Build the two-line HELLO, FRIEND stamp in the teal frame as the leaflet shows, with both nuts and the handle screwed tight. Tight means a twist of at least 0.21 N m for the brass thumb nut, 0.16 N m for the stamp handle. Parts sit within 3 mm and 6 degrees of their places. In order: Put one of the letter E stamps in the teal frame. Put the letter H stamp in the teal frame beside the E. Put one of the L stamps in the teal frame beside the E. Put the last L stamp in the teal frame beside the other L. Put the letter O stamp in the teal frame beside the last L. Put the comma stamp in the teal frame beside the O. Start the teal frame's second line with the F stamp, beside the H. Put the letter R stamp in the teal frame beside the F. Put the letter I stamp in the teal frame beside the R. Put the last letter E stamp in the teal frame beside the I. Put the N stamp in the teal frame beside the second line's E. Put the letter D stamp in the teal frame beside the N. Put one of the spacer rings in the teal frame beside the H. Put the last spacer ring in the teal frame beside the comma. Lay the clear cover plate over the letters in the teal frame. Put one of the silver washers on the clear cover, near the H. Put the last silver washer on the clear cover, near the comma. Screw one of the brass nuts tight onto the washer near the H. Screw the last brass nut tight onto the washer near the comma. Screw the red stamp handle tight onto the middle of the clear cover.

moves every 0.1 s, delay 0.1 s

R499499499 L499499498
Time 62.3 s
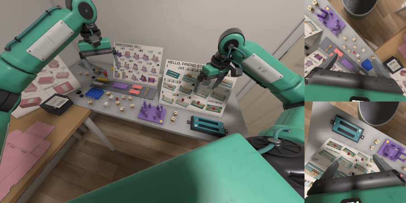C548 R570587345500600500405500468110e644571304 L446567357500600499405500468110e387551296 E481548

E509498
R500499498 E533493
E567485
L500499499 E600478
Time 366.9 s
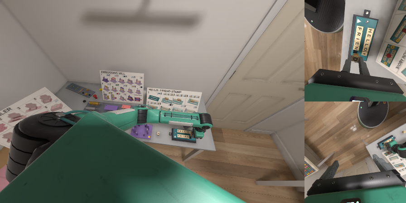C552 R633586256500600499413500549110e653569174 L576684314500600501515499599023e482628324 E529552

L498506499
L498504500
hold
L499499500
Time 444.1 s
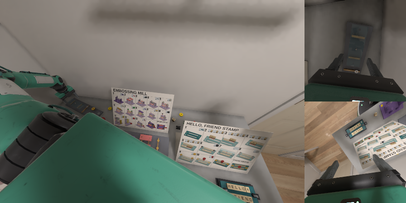C552 R634586257500600499413500549110e654570174 L336670383500600501545499589076e363558314 E529552

L500510499
L500508500
L500505500
L500503500
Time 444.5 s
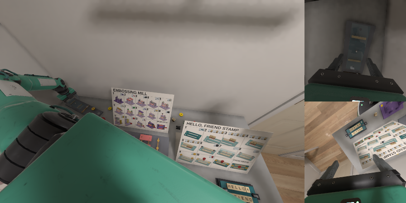C552 R634586257500600499413500549110e654570174 L336674383500600501545499589076e364562315 E529552

L500501499
hold
hold
L500498499500499500500
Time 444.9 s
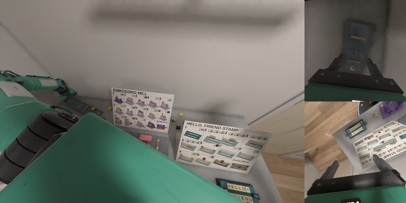C552 R634586257500600499413500549110e654570174 L336676383500600501545499589076e364563315 E529552

hold
hold
hold
L501501498500500500492
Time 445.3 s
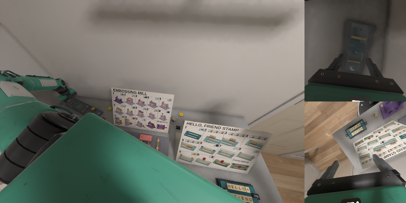C552 R634586257500600499413500549110e654570174 L336676383500600501545499590076e364563315 E529552

L501502498
L500504499
L500505499
L500506499
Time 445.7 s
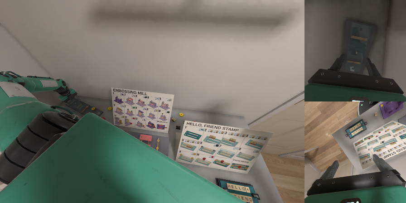C552 R634586257500600499413500549110e654570174 L336677383500600500545500590068e364565315 E529552

L499507499
L500507499
L501506499
L500503499
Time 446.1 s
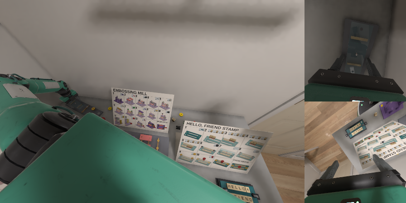C552 R634586257500600499413500549110e654570174 L336681383500600500545500590068e365568316 E529552

L501502498
hold
hold
hold
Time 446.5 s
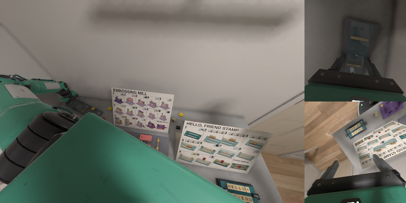C552 R634586257500600499413500549110e654570174 L336682383500600500545500590068e365569316 E529552

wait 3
L500498499501501500460
L500498499501501500460
L500498499500500500460
L500499499500500500490
L500499499500500500490
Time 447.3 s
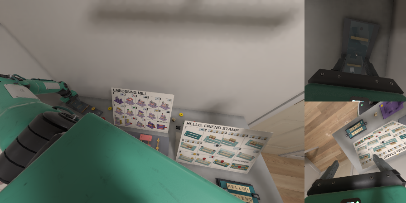C552 R634586257500600499413500549110e654570174 L336682383500600501545499589057e365569316 E529552

L500499499500500500490
hold
R500500498
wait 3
L500495499
L500490499
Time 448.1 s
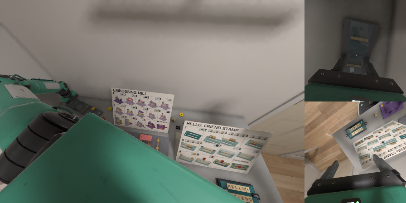C552 R634586257500600499413500549110e654570174 L336682383500600501545499589057e365569316 E529552

L500484499
L500480499
L501477498
L502475496
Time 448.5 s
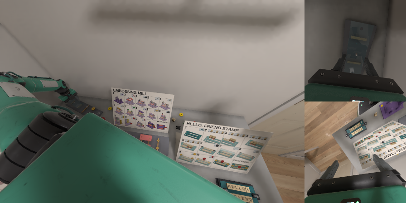C552 R634586257500600499413501549110e654570174 L336677383500600501545499589057e364564315 E529552

L502475497
L502476498
L502479499
L502482498
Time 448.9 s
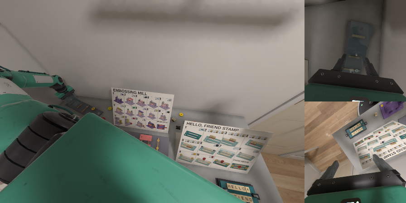C552 R634586257500600499413500549110e654570174 L337667383500600501545499589057e363555313 E529552

L501486499
L500489499
L500493499
hold
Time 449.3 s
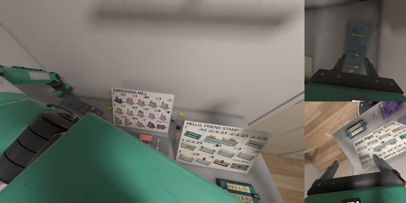C552 R634586257500600499413500549110e654570174 L337661382500600501545499589057e362550312 E529552

hold
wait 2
R501498498 L500497499
R501492498e501493501 L500491499e499495498
R500483498e501486502 L500482499e499486498
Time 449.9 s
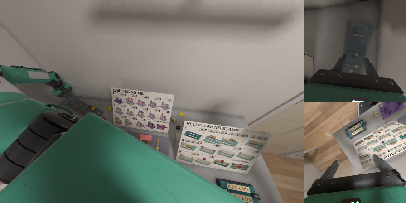C552 R634586257500600499413500549110e654570174 L337660383500600501545499589057e362550312 E529552

R500476498e501481504 L500474498e499478498
R500475498e501482505 L500473498e499477499
R501478499e500481503 L501477498e500480500
R501479499e500479501 L501478499e500480501
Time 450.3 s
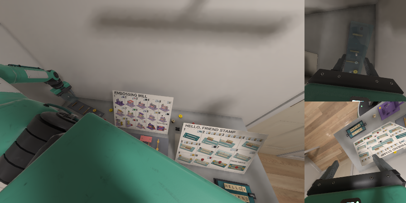C552 R634584256500600499413500549110e654571175 L337658383500600501545499589057e362550311 E529552

R501477499e500478501 L500476499e500478501
R500477498e500478501 L500476499e500478500
R500481498e500477498 L500480498e500481501
R501489498e499482497 L500488498e501488502
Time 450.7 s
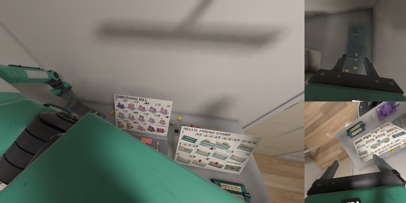C552 R634584257500600499413500549110e654571175 L337659382500600501545499589057e362550311 E529552

R501496498
hold
hold
hold
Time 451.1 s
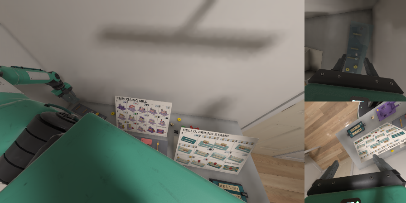C552 R634586257500600499413501549110e654570174 L337661382500600501545499589057e362550312 E529552

hold
B499498500
B495492500
B490483499
B485474499
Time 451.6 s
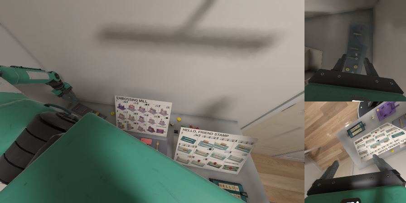C552 R634586256500600499413501549110e654569172 L337661382500600501545499589057e363550310 E529552

B480466498
B475458498
B471452497
B468447498
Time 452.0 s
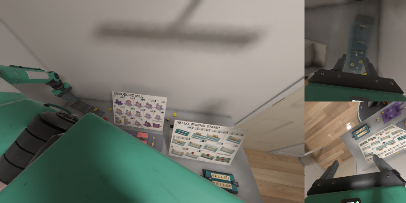C552 R635586256500600499413501549110e654569172 L337660382500600501545499589057e362549310 E529552

B466444497
B465441497
L501498499 B465440497
B465441497
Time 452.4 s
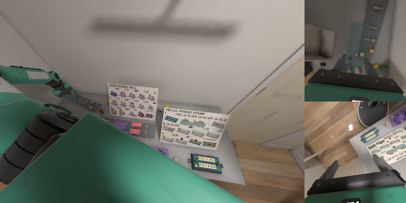C552 R634586256500600499413501549110e654569173 L337660382500600501545499589057e362550311 E529552

B466444497
B468447497
B472452498
B475458498
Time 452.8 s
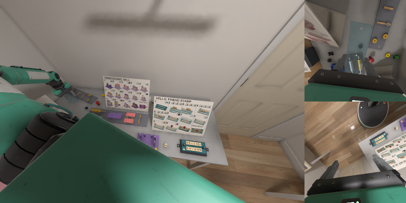C552 R634586257500600499413500549110e653570174 L337660383500600501545499589057e362550312 E529552

B480466498
B484474499
B490483500
B495492500
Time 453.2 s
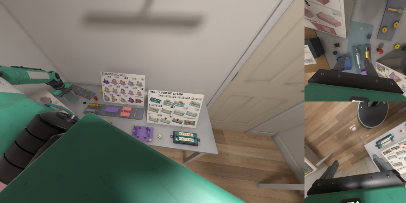C552 R634586257500600500413500549110e653570175 L337660383500600501545499589057e361550313 E529552

hold
hold
hold
hold
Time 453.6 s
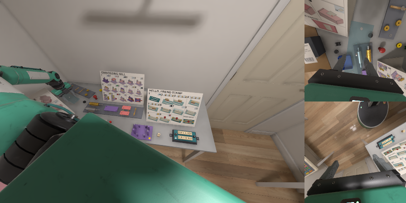C552 R634586257500600499413500549110e654570174 L337660383500600501545499589057e362550311 E529552

hold
hold
hold
hold
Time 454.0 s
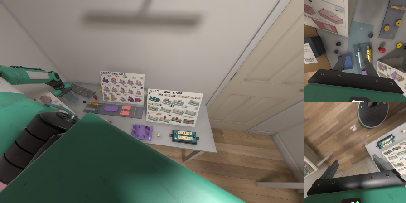C552 R634586256500600499413500549110e653570174 L337660383500600501545499589057e362550312 E529552

hold
hold
L508499496
L517499493
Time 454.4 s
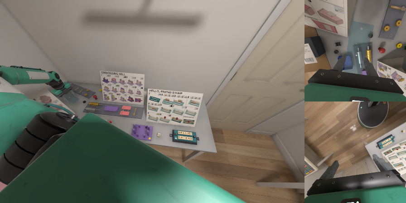C552 R634586256500600499413501549110e654570174 L337660382500600501545499589057e362550311 E529552

L528498491500499500500
L536497490
L544497487500498500500
L548497484
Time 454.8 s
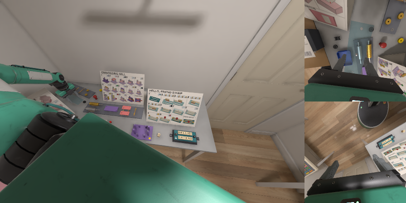C552 R634586256500600499413501549110e654570174 L348660380500600501544499590057e362545310 E529552

L549496484500498499500
L549496485
L548496485500498500500
L548497486
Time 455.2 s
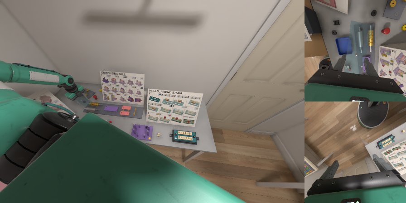C552 R634586257500600499413500549110e653570174 L368659374500600501542499591057e362538308 E529552

L548496486500498500500
L549496485
L549496485500498499500
L549496486
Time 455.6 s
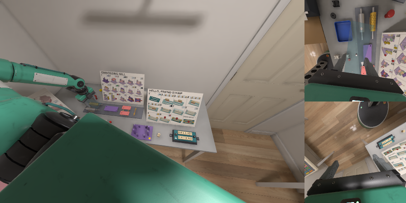C552 R634586257500600499413501549110e653570174 L388658368499600501540499592057e363536309 E529552

L549497487500498499500
L550498487
L550499487500498500500
L550498488
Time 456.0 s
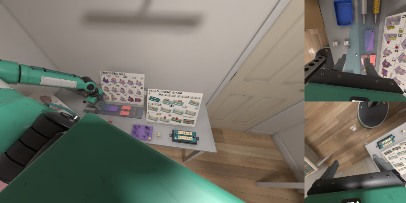C552 R634586257500600499413500549110e653570174 L409657362500600501537499593057e363540311 E529552

L550498487500499500500
L550497486500498500500
L549497484
L549497483500498499500
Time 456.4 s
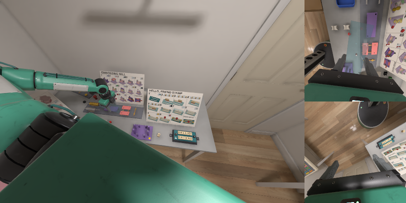C552 R634586256500600499413500549110e653570174 L433657356499600501534499594057e364558315 E529552

L548499484500498499500
L548501486500498500500
L548502487500498500500
L548502486500497500500
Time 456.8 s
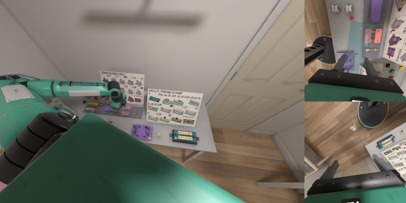C552 R634586256500600499413500549110e653570174 L451657351500600501532499595057e368574319 E529552

L548501484500497500500
L549501483500497500500
L549501482500497500500
L549500482500497500500
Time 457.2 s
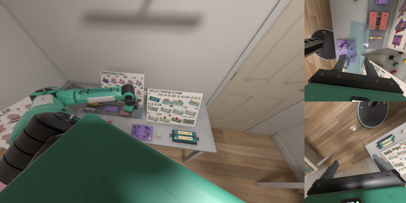C552 R634586256500600499413500549110e653570174 L472657344500600501528499596057e381596325 E529552

L548502481500497500500
L548504481500496499500
L548505482500496499500
L547504483500497500500
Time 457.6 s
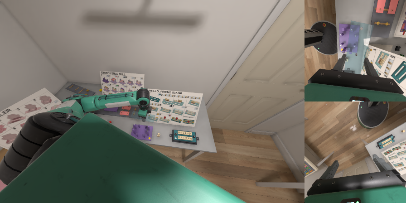C552 R634586256500600499413500549110e653570174 L493659337500600501523499597057e400614329 E529552

L547505485500498500500
L548507486500498500500
L548508487500497499500
L548508488
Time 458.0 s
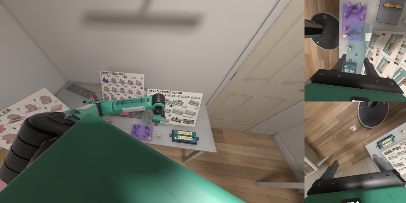C552 R634586256500600499413500549110e653569174 L513661330499600500519500598057e422625331 E529552

L547509489500499499500
L546511490500499500500
L547512492
L547514492501499499500
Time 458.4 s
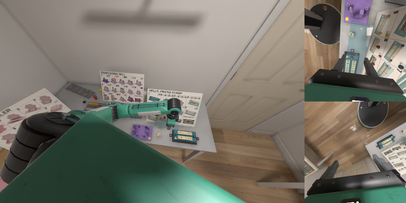C552 R634586256500600499413500549110e653569174 L534666326499600500516500599057e443631330 E529552

L547513492501498499500
L546513490
L546512490
L544512491500499499500
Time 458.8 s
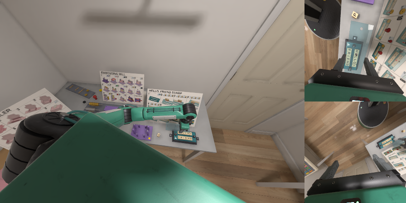C552 R634586256500600499413500549110e652569174 L554672322499600501514499599057e462633326 E529552

L535515494
L525518496
L511518498
L502516500
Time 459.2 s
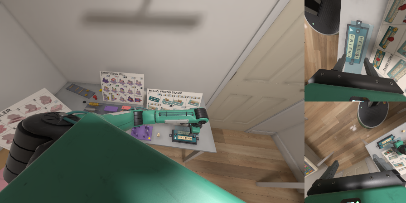C552 R634586256500600499413500549110e652570174 L570679319499600501514500599057e477632321 E529552

L498513500
L498511500
L499508500
L499506500
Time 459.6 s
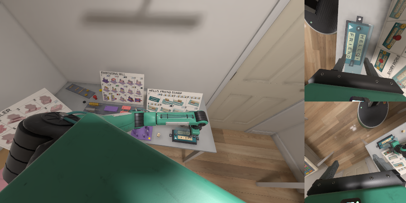C552 R634586256500600499413500549110e653570174 L571685319500600501513499599057e477633320 E529552

L498505500
L498503500
L498501500
hold
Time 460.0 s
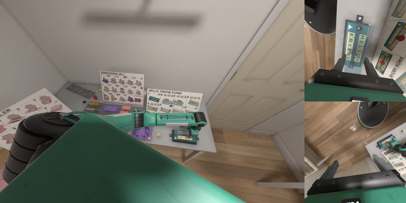C552 R634586256500600499413500549110e652570174 L571688319500600501514499599057e477634319 E529552

hold
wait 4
L497499501
hold
hold
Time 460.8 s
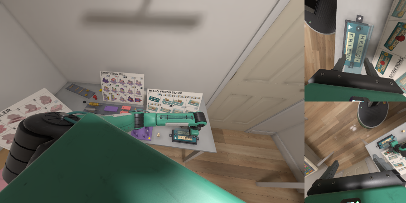C552 R634586256500600499413500549110e652570174 L570688319500600501514499599057e477634319 E529552

hold
L499500499
L498501498
L498503497
L498504497
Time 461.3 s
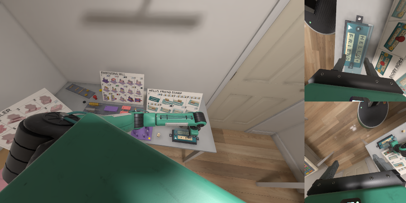C552 R634586256500600499413500549110e652570174 L570689319500600501514499599057e476634319 E529552

L499504497
L499504497
L499504498
L499504498
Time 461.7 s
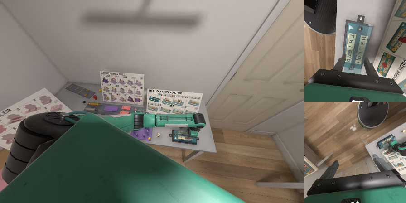C552 R634586256500600499413500549110e652570174 L570691318500600501514499599057e476635318 E529552

L499503499
L499502499
hold
L498499499
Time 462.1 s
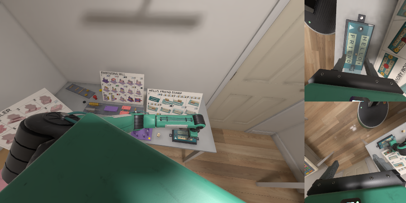C552 R634586256500600499413500549110e652570174 L570693318500600501514499599057e477635318 E529552

hold
hold
hold
L499500500
hold
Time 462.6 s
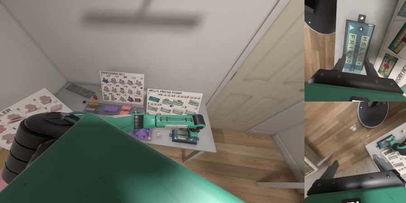C552 R634586256500600499413500549110e652570174 L570693318500600501514499599057e476635318 E529552

L499501500
L499502500
L498502500
L499501500
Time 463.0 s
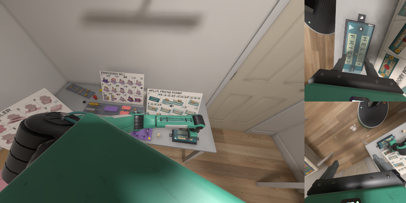C552 R634586256500600499413500549110e652570174 L570694318500600501513499599057e477635317 E529552

L499501500
hold
L498500500
hold
